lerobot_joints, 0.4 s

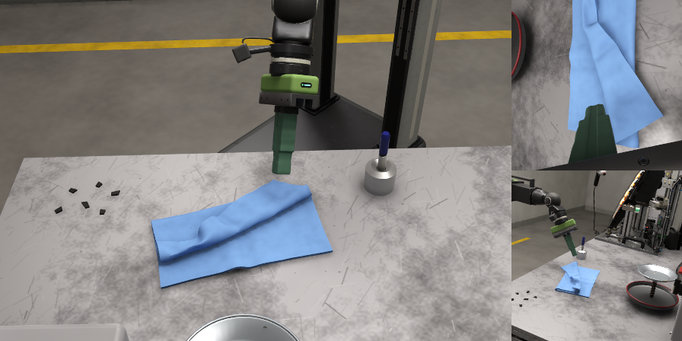R joints -38 106 -2 -53 59, 673 469 85, 49 34 -80, -22 -84 -50, 0. Torso joints 639. Camera 1201 975 756, -50 -54 -68, -71 71 -4
{"j1.pos": -37.6, "j2.pos": 105.9, "j3.pos": -2.1, "j4.pos": -53.1, "j5.pos": 59.2, "grip.pos": 0, "t1.pos": 639.2}

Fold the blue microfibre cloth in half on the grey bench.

{"j1.pos": -37.7, "j2.pos": 105.3, "j3.pos": -2.1, "j4.pos": -52.2, "j5.pos": 58.0, "grip.pos": 0, "t1.pos": 640.0}
